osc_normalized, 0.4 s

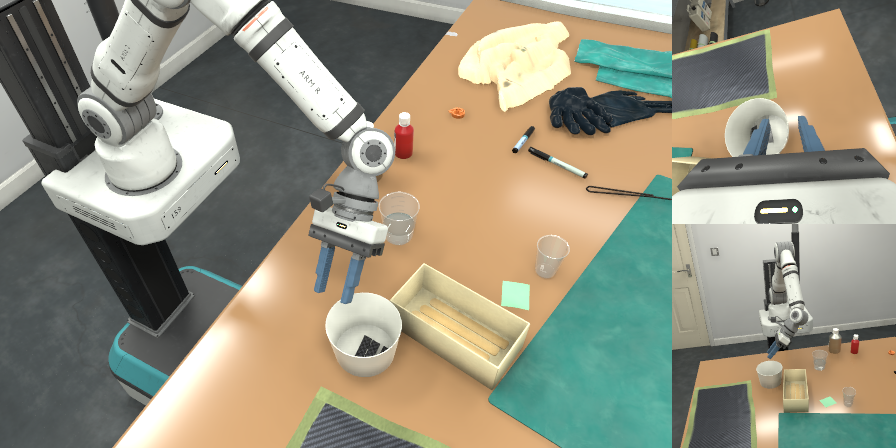R 610 -130 119, 5 -65 -76, -99 6 -11, 40. Camera 909 -559 832, -37 57 -73, 87 49 -7

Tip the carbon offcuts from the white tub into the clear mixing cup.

[0.007, -0.015, -0.064, 0.000, 0.000, 0.000, 0.27]
